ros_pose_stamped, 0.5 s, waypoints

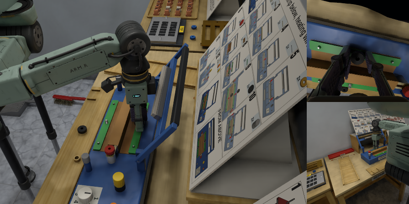R 647 -227 85, -1 0 -100, 20 -98 0, 31. Base. Camera 793 -822 660, -13 76 -64, 99 14 -4
pose: {position: {x: 0.6468, y: -0.2273, z: 0.0852}, orientation: {x: 0.995, y: 0.103, z: -0.003, w: 0.001}}
gripper: {position: 0.0308}
base: {forward: 0.0000, left: 0.0000, turn_left: 0.000}

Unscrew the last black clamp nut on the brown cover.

pose: {position: {x: 0.6458, y: -0.2269, z: 0.0858}, orientation: {x: 1.000, y: 0.005, z: -0.003, w: 0.001}}
gripper: {position: 0.0340}
base: {forward: 0.0004, left: 0.0006, turn_left: 0.000}
